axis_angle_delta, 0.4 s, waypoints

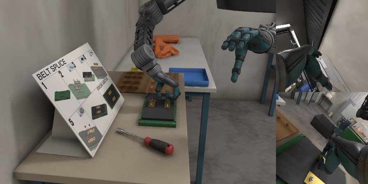R 431 -41 25, 6 8 -100, -82 57 -1, 4, tips 17 33 107, 18 61 108, 6 43 74, -10 40 66. L 539 324 300, 79 22 -57, -55 -15 -82, 96, tips 15 12 123, 21 -106 124, 4 -106 125, -13 -107 122. Base. Camera 1045 698 479, -49 -78 -39, -84 54 -2

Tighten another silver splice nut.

right position: -0.1 -0.2 -0.2; rotation: -0.08 -0.06 0.99 42.0; gripper: 0.4; thumb: 0.0 0.0 0.0; index: 0.0 0.0 0.0; middle: 0.0 0.0 0.0; ring: 0.0 0.0 0.0
left position: 0.0 0.0 0.0; rotation: -0.38 0.45 -0.81 0.1; thumb: 0.0 0.0 0.0; index: 0.0 0.0 0.0; middle: 0.0 0.0 0.0
base: 0.0 0.0 0.0
